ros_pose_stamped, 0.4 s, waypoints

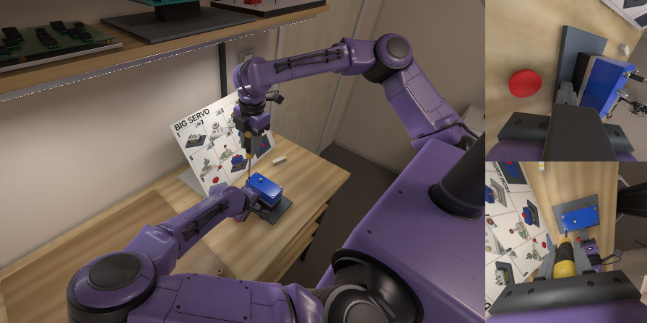R 480 21 1100, 1 -1 -100, -100 -4 0, 30. L 418 46 889, 7 -63 -77, 8 -77 64, 0. Base. Camera 108 388 1523, 54 -49 -68, -67 -75 1
right_pose: {position: {x: 0.4802, y: 0.0208, z: 1.0995}, orientation: {x: 0.722, y: -0.692, z: 0.004, w: 0.000}}
right_gripper: {position: 0.0297}
left_pose: {position: {x: 0.4179, y: 0.0464, z: 0.8891}, orientation: {x: 0.940, y: 0.050, z: 0.021, w: 0.337}}
left_gripper: {position: 0.0000}
base: {forward: 0.0000, left: 0.0000, turn_left: 0.000}

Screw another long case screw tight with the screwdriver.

right_pose: {position: {x: 0.4812, y: 0.0206, z: 1.0964}, orientation: {x: 0.237, y: -0.971, z: -0.001, w: -0.002}}
right_gripper: {position: 0.0204}
left_pose: {position: {x: 0.4181, y: 0.0464, z: 0.8850}, orientation: {x: 0.941, y: 0.051, z: 0.018, w: 0.335}}
base: {forward: 0.0000, left: 0.0001, turn_left: 0.000}
